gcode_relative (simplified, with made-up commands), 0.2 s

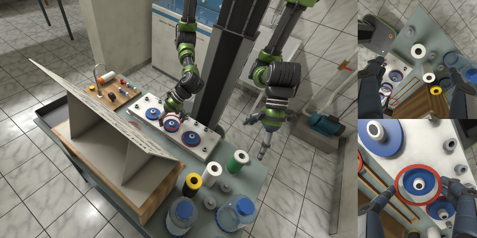R 474 -36 82, 0 0 -100, -82 57 0, 88, tips 0 -52 145, 12 53 146, -12 53 146. L 487 310 255, 0 0 -100, 87 50 0, 126, tips 0 75 145, 12 -74 147, -12 -74 147. Base. Camera 971 207 750, -60 -25 -76, -51 85 12

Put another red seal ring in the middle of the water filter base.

T1 G91 G1 X-0.2 Y0.4 Z-6.2 A0.0 B0.0 C0.0 S72.5
